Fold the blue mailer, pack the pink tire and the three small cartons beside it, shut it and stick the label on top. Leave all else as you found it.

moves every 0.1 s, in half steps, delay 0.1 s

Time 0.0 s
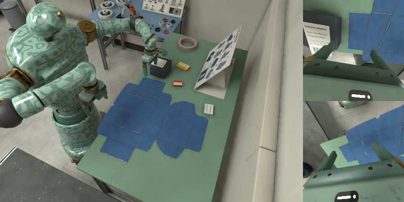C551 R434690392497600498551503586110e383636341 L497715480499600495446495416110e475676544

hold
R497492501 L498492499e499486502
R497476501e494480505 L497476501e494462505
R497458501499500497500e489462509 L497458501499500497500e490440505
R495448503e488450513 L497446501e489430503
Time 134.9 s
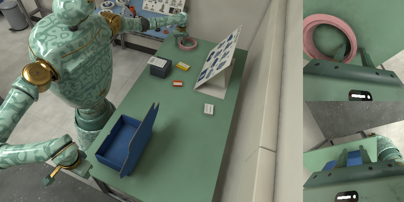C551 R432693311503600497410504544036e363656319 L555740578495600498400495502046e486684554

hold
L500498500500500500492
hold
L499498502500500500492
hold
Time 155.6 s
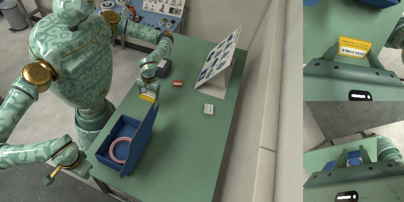C551 R432693311503600497410504544036e363656319 L496710420495600501412495548084e519668484

L455504423e473504418
L460504420498500499500e466506420
L463506417
L465506418
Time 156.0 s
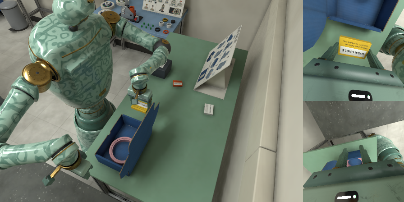C551 R432693311503600497410504544036e363656319 L486711404494600501412494547084e514669466

L466508422
L468514429
L477532447e456530459
L487550462
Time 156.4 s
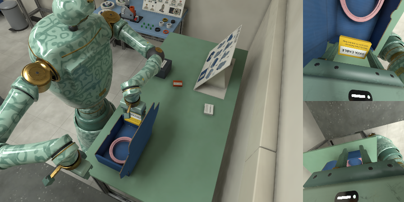C551 R432693311503600497410504544036e363656319 L479713387495600501412495547084e504669451

L496562480
L500566492
L504568501
L503566503
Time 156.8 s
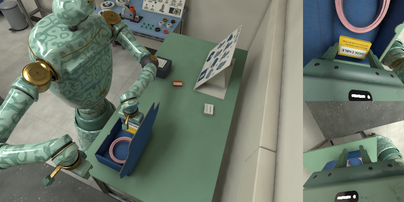C551 R432693311503600497410504544036e363656319 L477725382495600501412495547084e497678448

L501556503
L499542502
L502526501
L502516501
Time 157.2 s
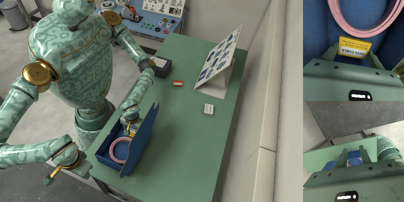C551 R432693311503600497410504544036e363656319 L477737382495600500412495547084e494685450

hold
L500502500
hold
hold
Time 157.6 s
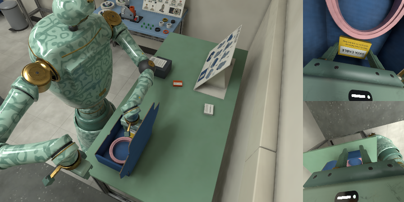C551 R432693311503600497410504544036e363656319 L478740382495600500412495547084e494686450

hold
L498502499
L499506497
L497508497
hold
